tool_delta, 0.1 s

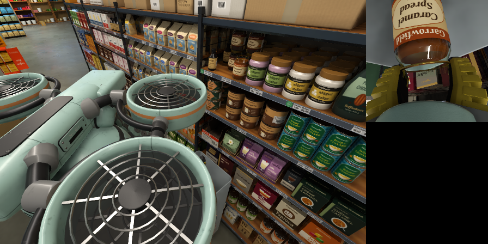R 123 958 702, 58 81 2, -3 0 100, 55. Camera 1901, -1 62 79, 100 2 0

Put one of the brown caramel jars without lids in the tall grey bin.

R513501518500500500486
